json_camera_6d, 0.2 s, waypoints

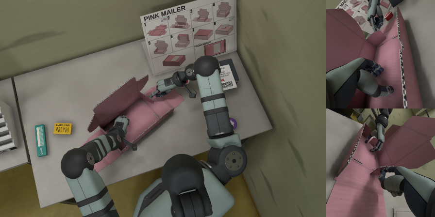R -9 -65 1412, -23 36 90, -95 9 -28, 0, tips 27 66 80, 23 92 102, 4 34 54, -9 32 50. L -165 91 1373, 0 32 95, -15 94 -31, 45, tips 13 -10 104, 18 -68 105, 4 -68 105, -10 -69 102. Base. Camera 2143, 0 -33 -95
{"right": {"position": [-0.009, -0.065, 1.412], "rotation": [0.186, 0.929, -0.319, -0.954, 0.094, -0.284], "gripper": 0.000, "thumb": [0.027, 0.066, 0.080], "index": [0.023, 0.092, 0.102], "middle": [0.004, 0.034, 0.054], "ring": [-0.009, 0.032, 0.050]}, "left": {"position": [-0.165, 0.091, 1.373], "rotation": [0.988, 0.144, -0.051, -0.153, 0.937, -0.313], "gripper": 0.045, "thumb": [0.013, -0.010, 0.104], "index": [0.018, -0.068, 0.105], "middle": [0.004, -0.068, 0.105], "ring": [-0.010, -0.069, 0.102]}, "base": [0.000, 0.000, 0.000]}

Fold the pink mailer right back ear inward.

{"right": {"position": [-0.019, -0.051, 1.407], "rotation": [0.143, 0.935, -0.324, -0.963, 0.057, -0.262], "gripper": 0.000, "thumb": [0.027, 0.066, 0.080], "index": [0.024, 0.093, 0.102], "middle": [0.004, 0.034, 0.054], "ring": [-0.009, 0.031, 0.050]}, "left": {"position": [-0.165, 0.092, 1.381], "rotation": [0.988, 0.144, -0.050, -0.153, 0.942, -0.298], "gripper": 0.029, "thumb": [0.014, -0.024, 0.103], "index": [0.018, -0.067, 0.105], "middle": [0.003, -0.068, 0.105], "ring": [-0.010, -0.068, 0.102]}, "base": [0.000, 0.000, 0.000]}
